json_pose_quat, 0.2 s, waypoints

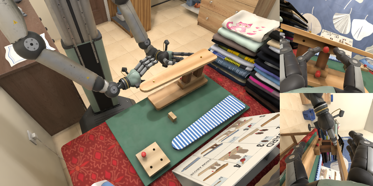R 275 271 121, -18 98 -5, -1 5 100, 119, tips 0 -69 145, 23 67 147, 0 67 147, -23 67 147. L 317 414 148, 93 23 29, 16 -96 24, 33, tips 0 28 145, 23 -99 132, 0 -23 147, -23 -99 133. Camera 868 -22 730, -61 22 -76, 41 91 -6
{"right": {"position": [0.275, 0.271, 0.121], "rotation": [0.062, 0.064, -0.722, -0.686], "gripper": 0.119, "thumb": [0.000, -0.069, 0.145], "index": [0.023, 0.067, 0.147], "middle": [0.000, 0.067, 0.147], "ring": [-0.023, 0.067, 0.147]}, "left": {"position": [0.317, 0.414, 0.148], "rotation": [0.004, 0.577, 0.147, 0.803], "gripper": 0.033, "thumb": [0.000, 0.028, 0.145], "index": [0.023, -0.099, 0.132], "middle": [0.000, -0.023, 0.147], "ring": [-0.023, -0.099, 0.133]}}

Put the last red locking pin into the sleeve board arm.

{"right": {"index": [0.023, 0.067, 0.146], "middle": [0.000, 0.067, 0.146], "ring": [-0.023, 0.067, 0.146]}, "left": {"position": [0.313, 0.413, 0.148], "rotation": [0.005, 0.577, 0.147, 0.803], "gripper": 0.030, "thumb": [0.000, 0.026, 0.146], "index": [0.023, -0.102, 0.129], "middle": [0.000, -0.023, 0.146], "ring": [-0.023, -0.102, 0.129]}}
